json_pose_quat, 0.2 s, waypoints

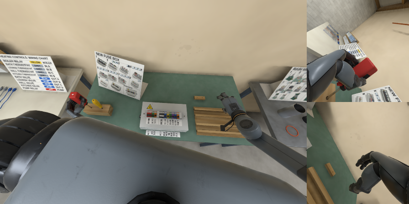R 509 -309 1054, 54 -15 -83, 76 51 40, 60, tips 17 9 124, 27 85 125, 6 85 125, -13 40 67. L 267 569 1052, 97 23 5, 24 -97 -5, 36, tips 20 -18 124, 26 -70 125, 6 -70 124, -15 -69 120. Base. Head 17 63. Camera 111 19 1627, 44 13 -89, 29 -96 0
{"right": {"position": [0.509, -0.309, 1.054], "rotation": [0.284, 0.488, 0.822, 0.077], "gripper": 0.060, "thumb": [0.017, 0.009, 0.124], "index": [0.027, 0.085, 0.125], "middle": [0.006, 0.085, 0.125], "ring": [-0.013, 0.040, 0.067]}, "left": {"position": [0.267, 0.569, 1.052], "rotation": [0.102, -0.686, -0.065, -0.717], "gripper": 0.036, "thumb": [0.020, -0.018, 0.124], "index": [0.026, -0.070, 0.125], "middle": [0.006, -0.070, 0.124], "ring": [-0.015, -0.069, 0.120]}, "base": [0.000, 0.000, 0.000], "head": [0.298, 1.098]}

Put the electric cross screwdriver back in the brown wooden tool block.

{"right": {"position": [0.508, -0.309, 1.054], "index": [0.027, 0.084, 0.125], "middle": [0.006, 0.086, 0.125], "ring": [-0.013, 0.040, 0.066]}, "left": {"position": [0.266, 0.569, 1.039], "rotation": [0.097, -0.687, -0.062, -0.717], "gripper": 0.021, "thumb": [0.025, -0.058, 0.109], "index": [0.024, -0.048, 0.118], "middle": [0.006, -0.058, 0.120], "ring": [-0.015, -0.064, 0.120]}, "base": [0.000, 0.000, -0.001]}
